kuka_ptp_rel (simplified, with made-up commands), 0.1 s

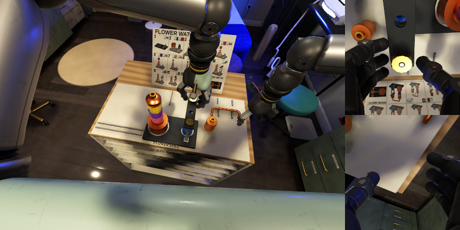R joints 119 55 -130 121 -68 6 -144, 444 -302 992, 0 0 -100, 42 -91 -1, 64, tips 0 -41 145, 23 40 146, 0 40 147, -23 40 147. L joints 116 1 -109 95 -70 24 79, 475 -61 1079, 0 0 -100, 26 97 0, 37, tips 0 28 144, 23 -27 146, 0 -27 146, -23 -26 146. Torso joints 803. Base. Head 3 58. Camera 125 1 1515, 53 3 -85, 5 -100 0

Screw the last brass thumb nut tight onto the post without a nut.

R: PTP_REL {A1 0.19, A2 0.03, A3 0.06, A4 0.07, A5 -0.15, A6 0.16, A7 0.04}
R: GRIP(64.1)
L: PTP_REL {A1 0.35, A2 0.29, A3 -0.13, A4 0.34, A5 0.64, A6 0.11, A7 12.70}
L: GRIP(34.9)
L: SET_thumb({thumb_x 0.0, thumb_y -2.5, thumb_z 0.2})
L: SET_index({index_x 0.0, index_y 2.1, index_z 0.1})
L: SET_middle({middle_x 0.0, middle_y 2.2, middle_z 0.3})
L: SET_ring({ring_x 0.0, ring_y 2.1, ring_z 0.1})
SET_torso({t1 -1.4})
